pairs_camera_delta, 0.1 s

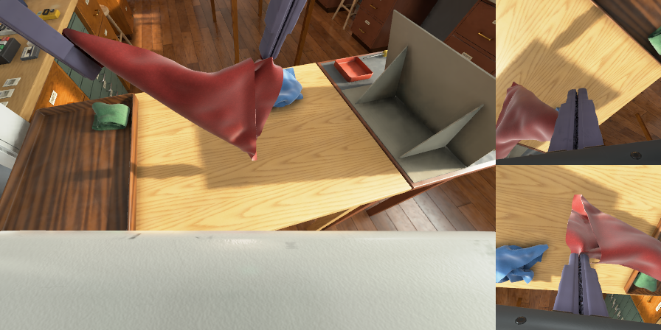R 34 -185 296, -24 31 92, -93 21 -31, 2. L -237 -143 276, 16 21 96, -88 -42 24, 2. Base. Head 0 60. Camera 506, 0 -50 -87

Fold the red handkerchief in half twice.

R: position x=+0 y=+0 z=+0 grip=-1 | L: position x=+0 y=+0 z=+0 grip=-2 | base forward=+0 left=+0 turn_left=+0.0
